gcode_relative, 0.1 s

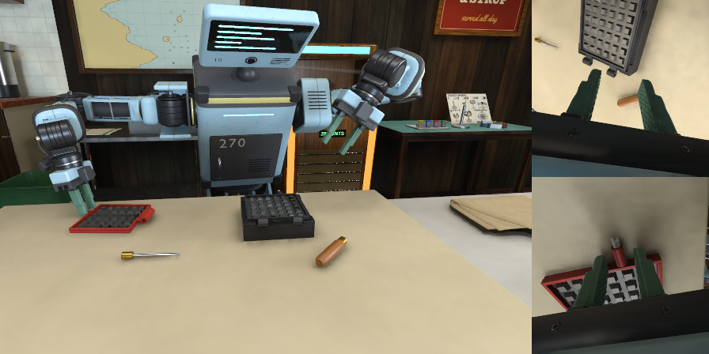R 307 -489 23, 4 17 -98, -97 23 0, 31. L 500 155 215, -4 -52 -85, 12 84 -52, 43. Base. Camera 1166 -177 373, -92 22 -32, 23 97 0

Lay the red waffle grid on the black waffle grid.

T1 G91 G1 X0.5 Y-0.1 Z-3.3
